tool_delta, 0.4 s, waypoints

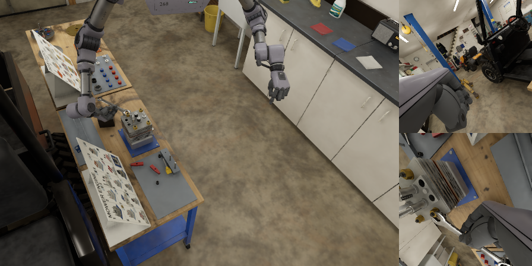R -350 1098 1003, 60 6 80, 4 99 -11, 0, tips 16 41 124, 21 52 125, 5 51 125, -12 42 57, -28 40 51. L 414 874 896, -4 94 -35, -18 34 92, 0, tips 21 -44 80, 20 -47 125, 5 -44 74, -11 -40 66, -27 -37 60. Base. Camera 1256, 7 78 62, 100 -9 0

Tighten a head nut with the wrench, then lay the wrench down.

R506500499499501503500t501504498i500497499m500496498r500500500l500500500 L500500500t500499500i500500500m500500500r500500500l500500500
